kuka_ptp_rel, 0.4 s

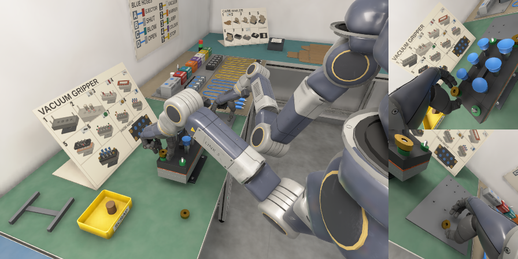R joints 12 28 52 88 13 -92 -68, 430 -461 853, 0 0 -100, 99 11 0, 37, tips 15 21 124, 24 73 125, 6 72 125, -10 41 66, -21 39 59. L joints -66 40 45 89 -26 -79 -6, 499 -74 937, 0 0 -100, -93 36 0, 35, tips 15 -22 124, 24 -72 125, 7 -72 125, -10 -40 65, -21 -39 58. Torso joints 615. Base. Camera 194 401 1411, 32 -75 -57, -92 -40 0

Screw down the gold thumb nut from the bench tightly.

R: PTP_REL {A1 -0.05, A2 0.01, A3 -0.03, A4 -0.07, A5 -0.06, A6 0.09, A7 0.06}
R: GRIP(36.5)
L: PTP_REL {A1 -4.18, A2 8.82, A3 -0.76, A4 -14.93, A5 -34.08, A6 -6.79, A7 51.15}
L: GRIP(34.9)
